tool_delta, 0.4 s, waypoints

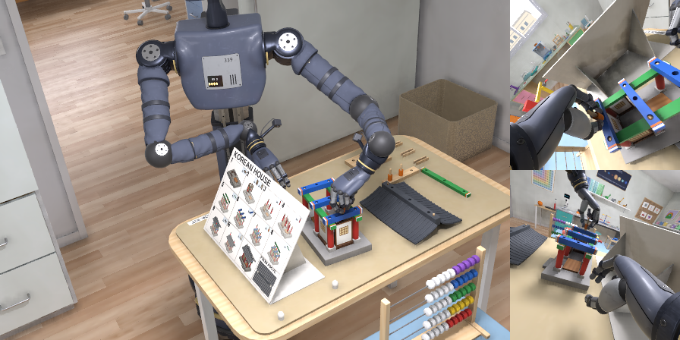R -7 1143 1661, 40 88 -25, 19 -35 -92, 31, tips 15 24 124, 24 70 126, 6 70 126, -10 40 66, -21 39 60. L 161 1081 1425, -5 100 -2, 93 6 37, 9, tips 15 -34 124, 24 -59 125, 6 -57 124, -10 -42 59, -22 -40 54. Base. Camera 1263, -5 55 84, 100 9 0

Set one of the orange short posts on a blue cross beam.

R500500500500500500501t500500500i500500500m500500500r500500500l500500500 L500500505500500500491t501496500i499504499m500500500r500500500l500500501 B500500500
